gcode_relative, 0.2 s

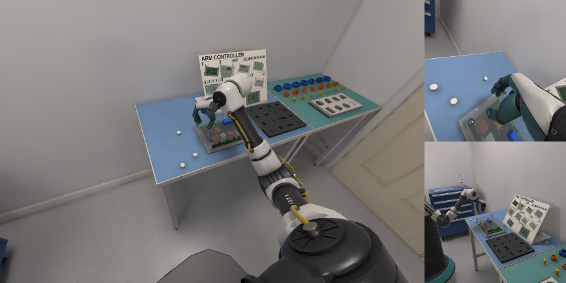R 548 -356 127, 0 0 -100, 94 34 0, 34, tips 15 22 124, 24 71 125, 7 72 125, -10 41 66, -21 39 60. Base. Head -36 40. Camera 134 -54 574, 52 -45 -73, -58 -81 9

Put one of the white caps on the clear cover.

G91 G1 X0.2 Y-0.4 Z-0.3 A0.0 B0.0 C0.0 S34.0
M100 (base) -26.2 41.5 0.1
